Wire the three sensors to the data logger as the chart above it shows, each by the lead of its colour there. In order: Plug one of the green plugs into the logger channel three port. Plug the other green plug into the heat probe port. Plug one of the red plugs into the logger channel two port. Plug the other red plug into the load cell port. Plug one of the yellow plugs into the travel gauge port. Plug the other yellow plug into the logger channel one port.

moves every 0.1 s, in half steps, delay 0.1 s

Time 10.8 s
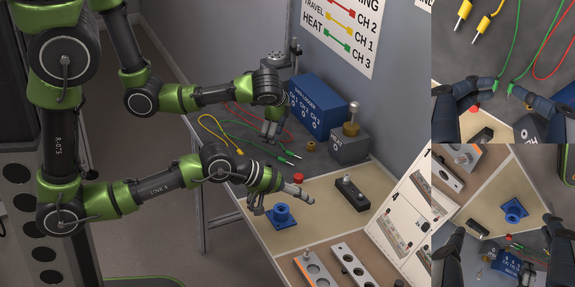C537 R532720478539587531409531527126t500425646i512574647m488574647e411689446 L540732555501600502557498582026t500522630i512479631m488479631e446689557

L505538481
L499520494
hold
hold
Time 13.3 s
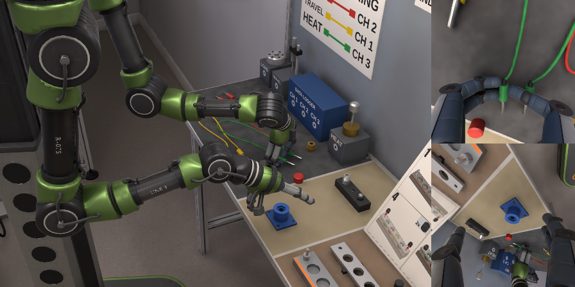C537 R532720478539587531409531527126t500425646i512574647m488574647e411689446 L542747551500600500566500575009t500515630i512489631m488488631e446689557

L496500499t500495497i500503497m500504497
L496496499m500504498
L496490499
L496482499t500498499i500502499m500502499
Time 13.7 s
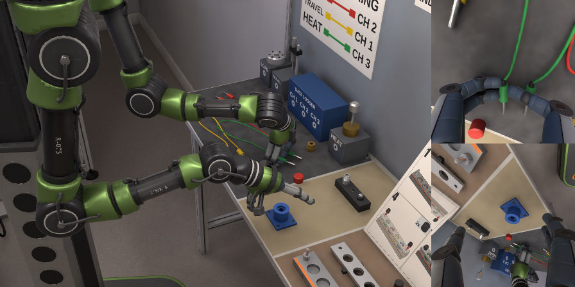C537 R532720478539587531409531527126t500425646i512574647m488574647e411689446 L542747551500600500566500575008t500514629i512489630m488489630e446689557

L498476500
L498470500
L500466502
L500464500
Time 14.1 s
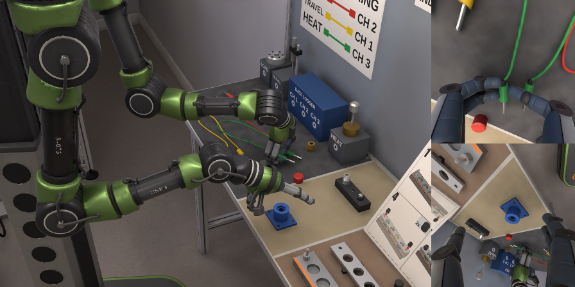C537 R532720478539587531409531527126t500425646i512574647m488574647e411689446 L542743551500600500566500575008t500514629i512489630m488489630e446689557

L500468500
L498478500
L498488500
hold
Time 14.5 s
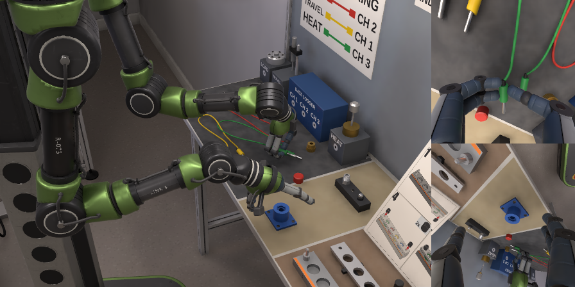C537 R532720478539587531409531527126t500425646i512574647m488574647e411689446 L542739551500600500566500576008t500514629i512489630m488489630e446689557

hold
hold
L498472502498488500500t500496499m500503499
L497448507496476499500t500494497i500504498m500505498
